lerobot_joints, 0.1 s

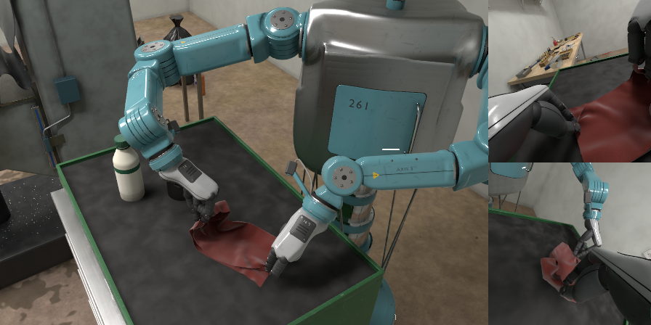R joints 64 69 -59 95 110 -70 -56, 451 -329 58, -1 0 -100, 27 96 0, 0, tips 14 37 125, 17 51 126, 6 45 63. L joints 82 -3 -94 75 46 -54 83, 507 -173 17, -8 -33 -94, -97 25 -1, 0, tips 16 -38 125, 16 -53 126, 7 -44 74. Torso joints 361. Camera 1059 -100 687, -78 -18 -61, -23 97 0
{"right_j1.pos": 63.8, "right_j2.pos": 69.3, "right_j3.pos": -58.9, "right_j4.pos": 94.9, "right_j5.pos": 109.9, "right_j6.pos": -70.4, "right_j7.pos": -56.2, "right_grip.pos": 0, "right_thumb_x.pos": 13.9, "right_thumb_y.pos": 36.7, "right_thumb_z.pos": 125.1, "right_index_x.pos": 16.6, "right_index_y.pos": 51.4, "right_index_z.pos": 125.6, "right_middle_x.pos": 6.3, "right_middle_y.pos": 44.7, "right_middle_z.pos": 63.2, "left_j1.pos": 81.8, "left_j2.pos": -2.9, "left_j3.pos": -93.5, "left_j4.pos": 74.7, "left_j5.pos": 45.9, "left_j6.pos": -54.0, "left_j7.pos": 83.2, "left_grip.pos": 0, "left_thumb_x.pos": 15.7, "left_thumb_y.pos": -38.3, "left_thumb_z.pos": 125.4, "left_index_x.pos": 16.4, "left_index_y.pos": -53.1, "left_index_z.pos": 126.0, "left_middle_x.pos": 6.6, "left_middle_y.pos": -43.5, "left_middle_z.pos": 73.8, "t1.pos": 360.8}

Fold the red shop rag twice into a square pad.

{"right_j1.pos": 63.8, "right_j2.pos": 69.3, "right_j3.pos": -58.9, "right_j4.pos": 95.0, "right_j5.pos": 109.9, "right_j6.pos": -70.4, "right_j7.pos": -56.2, "right_grip.pos": 0, "right_thumb_x.pos": 16.0, "right_thumb_y.pos": 51.9, "right_thumb_z.pos": 120.3, "right_index_x.pos": 18.8, "right_index_y.pos": 38.1, "right_index_z.pos": 120.7, "right_middle_x.pos": 6.3, "right_middle_y.pos": 44.7, "right_middle_z.pos": 63.1, "left_j1.pos": 82.4, "left_j2.pos": -2.7, "left_j3.pos": -93.1, "left_j4.pos": 75.6, "left_j5.pos": 46.2, "left_j6.pos": -54.8, "left_j7.pos": 83.3, "left_grip.pos": 0, "left_thumb_x.pos": 15.7, "left_thumb_y.pos": -46.3, "left_thumb_z.pos": 122.4, "left_index_x.pos": 17.4, "left_index_y.pos": -45.1, "left_index_z.pos": 123.0, "left_middle_x.pos": 6.6, "left_middle_y.pos": -43.7, "left_middle_z.pos": 73.3, "t1.pos": 360.8}
